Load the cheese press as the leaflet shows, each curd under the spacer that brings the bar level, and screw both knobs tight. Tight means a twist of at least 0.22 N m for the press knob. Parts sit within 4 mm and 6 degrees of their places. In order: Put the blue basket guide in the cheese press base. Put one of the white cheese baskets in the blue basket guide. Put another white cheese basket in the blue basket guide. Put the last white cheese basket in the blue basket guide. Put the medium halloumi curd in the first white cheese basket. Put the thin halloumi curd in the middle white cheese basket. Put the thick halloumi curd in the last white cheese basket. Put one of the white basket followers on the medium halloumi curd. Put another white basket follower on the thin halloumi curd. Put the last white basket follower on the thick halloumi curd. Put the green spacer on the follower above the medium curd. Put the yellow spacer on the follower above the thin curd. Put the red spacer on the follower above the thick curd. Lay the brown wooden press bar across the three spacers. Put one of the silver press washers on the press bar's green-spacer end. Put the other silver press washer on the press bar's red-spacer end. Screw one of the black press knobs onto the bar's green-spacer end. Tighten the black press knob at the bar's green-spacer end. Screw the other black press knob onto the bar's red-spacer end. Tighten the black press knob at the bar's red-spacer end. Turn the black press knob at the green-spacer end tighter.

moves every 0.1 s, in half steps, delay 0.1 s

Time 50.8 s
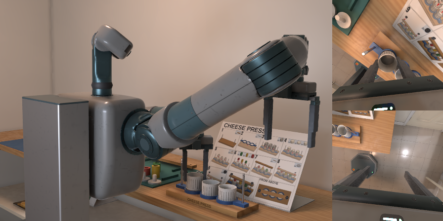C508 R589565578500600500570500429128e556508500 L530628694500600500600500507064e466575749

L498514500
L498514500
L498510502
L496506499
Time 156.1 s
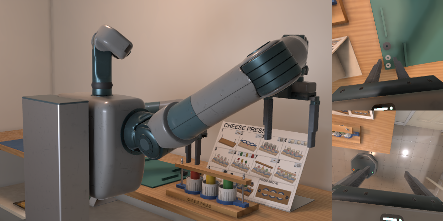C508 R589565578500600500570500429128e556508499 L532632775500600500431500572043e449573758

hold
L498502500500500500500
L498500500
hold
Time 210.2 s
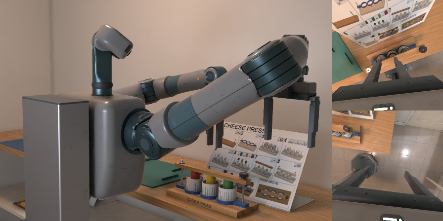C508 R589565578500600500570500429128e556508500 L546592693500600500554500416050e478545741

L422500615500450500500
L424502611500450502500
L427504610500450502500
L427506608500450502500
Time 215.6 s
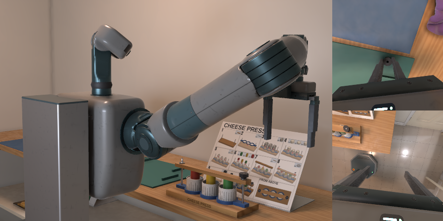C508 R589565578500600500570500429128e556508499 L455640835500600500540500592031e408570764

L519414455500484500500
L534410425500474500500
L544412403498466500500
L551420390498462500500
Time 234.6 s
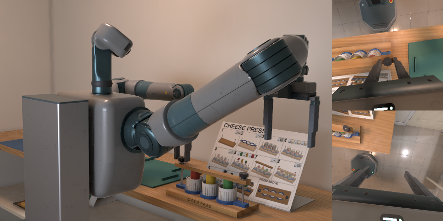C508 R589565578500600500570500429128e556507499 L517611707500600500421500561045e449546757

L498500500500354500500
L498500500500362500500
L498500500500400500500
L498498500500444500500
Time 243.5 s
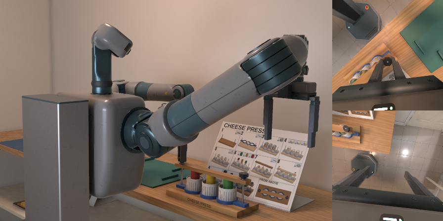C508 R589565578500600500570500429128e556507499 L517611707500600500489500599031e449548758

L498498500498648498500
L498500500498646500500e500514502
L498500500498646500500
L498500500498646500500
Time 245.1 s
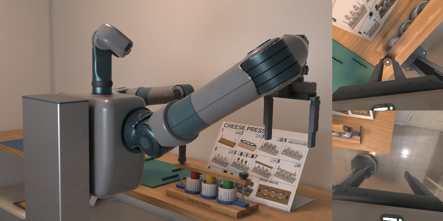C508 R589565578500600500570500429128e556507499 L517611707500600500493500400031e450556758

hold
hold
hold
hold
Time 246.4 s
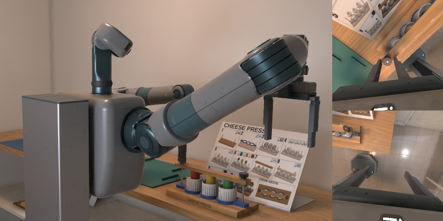C508 R589565578500600500570500429128e556507499 L517611707500600500519500402045e451556758

L498500500498352500500
L498498500500352500500
L498498500500352500500
L498498500500354500500
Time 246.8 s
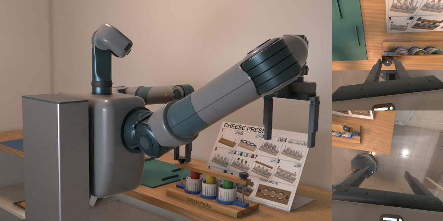C508 R589565578500600500570500429128e556507499 L517611707500600499586500448045e450554758

L496498499500354500500e498484500
L496498499500354500500
L496498501500352500500
L496498501500352500500
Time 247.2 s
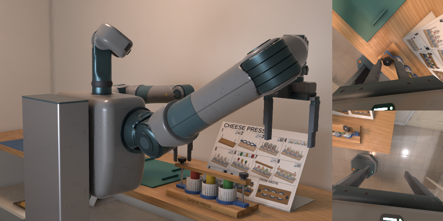C508 R589565578500600500570500429128e556507499 L518611707500600500596500528045e450552758

L496498501500352500500
L496498499500354500500
L498498500500354500500e498484500
L498498500500354500500
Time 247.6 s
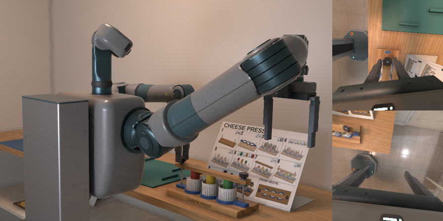C508 R589565578500600500570500429128e556507499 L517611707500600500543500590045e450550758

L498498502500352500500
L496498501500352500500
L496498499500352500500
L496498499500354500500
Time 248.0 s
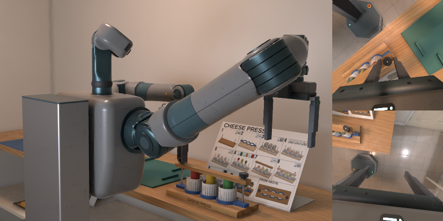C508 R589565578500600500570500429128e556507499 L518611707500600500463500593045e449548758

L496498499500354500500e500484498
L498498500500354500500
L498498500500354500500
L498498500500360500500
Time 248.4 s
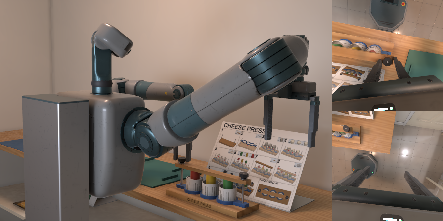C508 R589565578500600500570500429128e556507499 L517611707500600500406500535045e449545758

L496498499500398500500
hold
hold
L498498500500494500500
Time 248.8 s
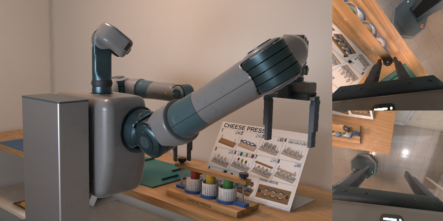C508 R589565578500600500570500429128e556507499 L517611707500600500404500473045e449544757

hold
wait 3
L496498501
L494496501
hold
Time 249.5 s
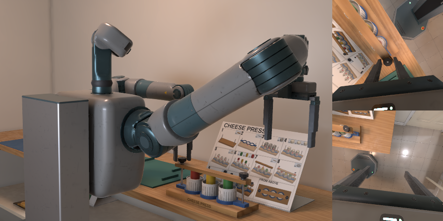C508 R589565578500600500570500429128e556507499 L517611707500600500404500471045e449544757

hold
hold
L496500499500516500476e502498498
L498500500500534500500
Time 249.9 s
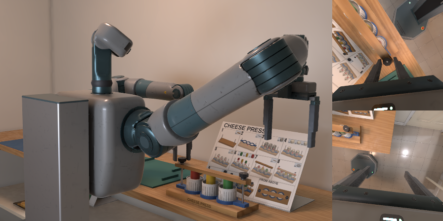C508 R589565578500600500570500429128e556507499 L517611707500600500404500471045e448544757

L498498500500560500500
L496498499500582500500
L496498499500598500500
L496498499500604500500
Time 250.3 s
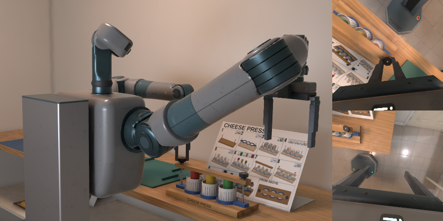C508 R589565578500600500570500429128e556507499 L517611707500600500400500505031e448544757

L496500499500606500500
L496500499500606498500e502510500
L496500499500606498500
L496500499500606498500
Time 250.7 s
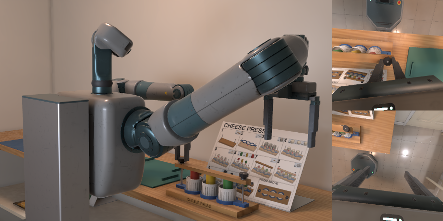C508 R589565578500600500570500429128e556507499 L517611707500600500420500560031e449546758

L496498499500606498500
L496500499500606498500
L496500499500606498500
L496500501500606498500
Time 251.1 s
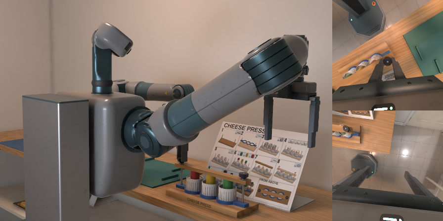C508 R589565578500600500570500429128e556507499 L517611707500600500468500595031e449548758

L496500501500606498500
L496500501500606498500e498508502
L496500501500606498500
L496500501498606500500
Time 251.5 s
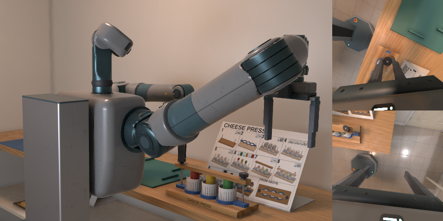C508 R589565578500600500570500429128e556507499 L517611707500600500527500596031e450550758

L496500501498606500500
L496500501498604500500
L496500501498604500500
L496500501498606500500
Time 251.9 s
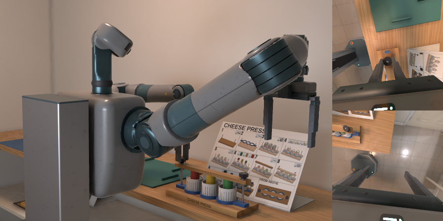C508 R589565578500600500570500429128e556507499 L517611706500600500577500564031e450551758

L496500501498606500500e500506500
L496500501498606500500
L496500501498606500500
L496500501498606500500
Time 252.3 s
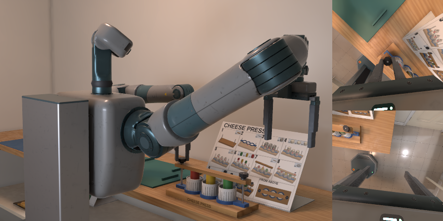C508 R589565578500600500570500429128e556507499 L517611706500600500600500510031e450552758

L496500501500606500500
L496500501500606500500
L496500501500606500500
L496500501500606500500
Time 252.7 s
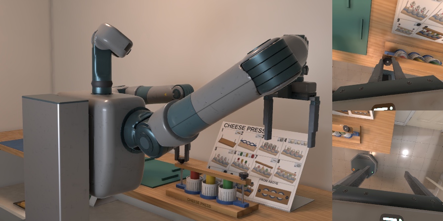C508 R589565578500600500570500429128e556507500 L517611706500600500587500452031e450554758

L496500501500606500500e500504500
L498500502500606500500
L498500502500606500500
L498500502500606500500
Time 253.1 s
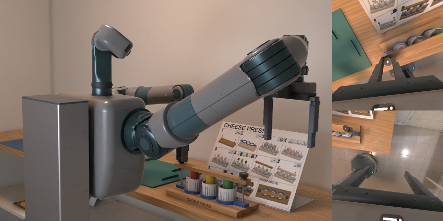C508 R589565578500600500570500429128e556507500 L517611707500600500545500411031e450555758

L498500502500606500500
L498500502500602500500
L498500502500584500500
L498498500500490500500
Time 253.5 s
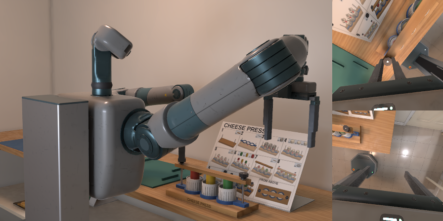C508 R589565578500600500570500429128e556507500 L517611707500600500488500401031e450557758

hold
hold
hold
hold
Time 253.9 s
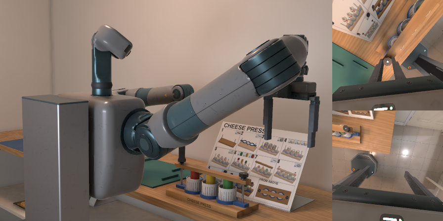C508 R589565578500600500570500429128e556508500 L517611707500600500498500400031e450557758

L498498500500508500500
L498498502500516500500
L498498500500526500500
L496498499500526500500
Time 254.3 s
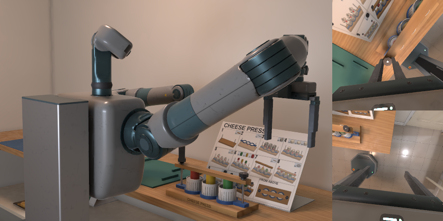C508 R589565578500600500570500429128e556508500 L517611707500600500494500400031e450557758

L496498499500520500500
L496498499500512500500
hold
hold
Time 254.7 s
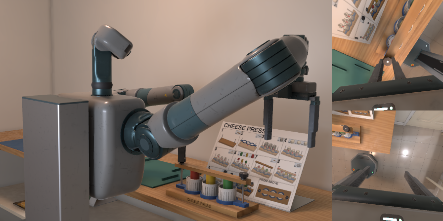C508 R589565578500600500570500429128e556508500 L517611707500600500484500401031e450558758

hold
L498498500500468500514
L498498500500434500500e500492500
L498498502500396500500
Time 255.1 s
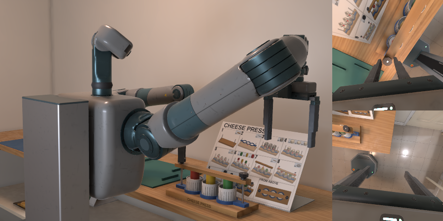C508 R589565578500600500570500429128e556508500 L517611707500600500492500400045e451558758

L498498502500372500500
L496498501500360500500
L496500501500354500500e496484501
L496500499500352500500
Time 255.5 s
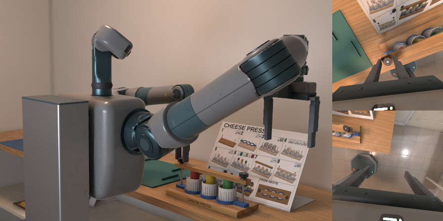C508 R589565578500600500570500429128e556508500 L517611707500600500558500419045e450556758

L496500499500352500500
L498498500500352500500
L498498500500352498500
L498498500500352498500
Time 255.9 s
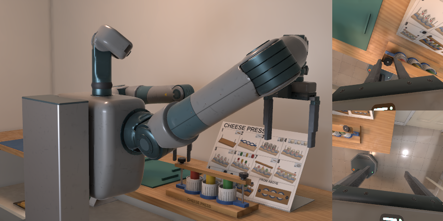C508 R589565578500600500570500429128e556508500 L517611707500600500599500489045e450553758

L496498499500360498500
L496498499498398500500
hold
hold
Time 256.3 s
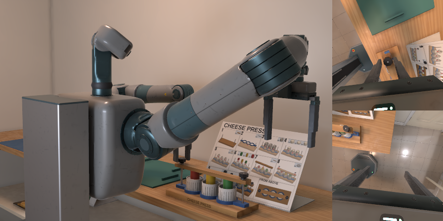C508 R589565578500600500570500429128e556508500 L517611707500600500583500556045e450552758

L498500502500494500500
hold
hold
hold
L496498499500508500476
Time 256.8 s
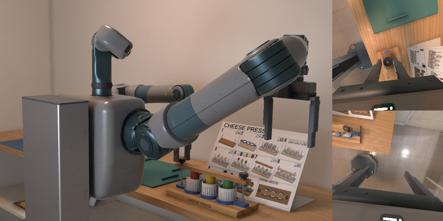C508 R589565578500600500570500429128e556508500 L517611707500600500579500561045e449552758

L496498499500520500500e500496500
L496498499500542500500
L496498499500564500500
L496498499500578498500
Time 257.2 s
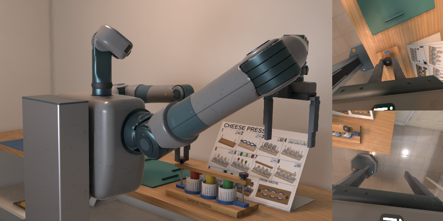C508 R589565578500600500570500429128e556508500 L517611707500600500587500550031e449552758

L496498499500486500500
hold
hold
hold
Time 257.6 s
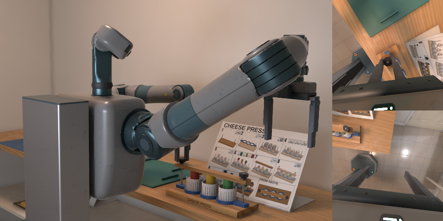C508 R589565578500600500570500429128e556508500 L517611707500600500589500545031e450553758

hold
L498498500500506500500
L498498500500516500500
L498498502500524500500
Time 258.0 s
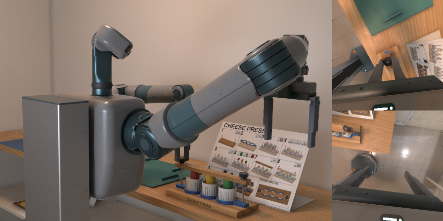C508 R589565578500600500570500429128e556508500 L517611707500600500587500549031e449552758

L496498501500528500500
hold
hold
L496498501500506500500
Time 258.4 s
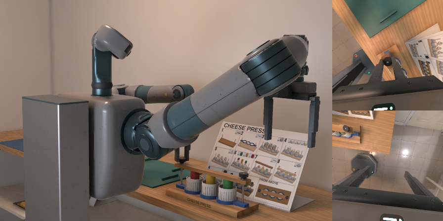C508 R589565578500600500570500429128e556508500 L517611707500600500592500538031e450553758

hold
hold
hold
L496498499500502500515
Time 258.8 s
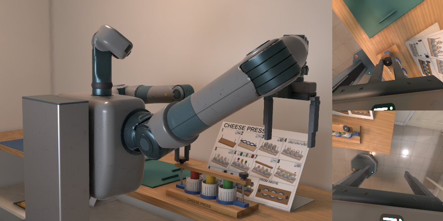C508 R589565578500600500570500429128e556508500 L517611707500600500593500537031e450553758

L496498499500502500512
L498498500
hold
L500486500
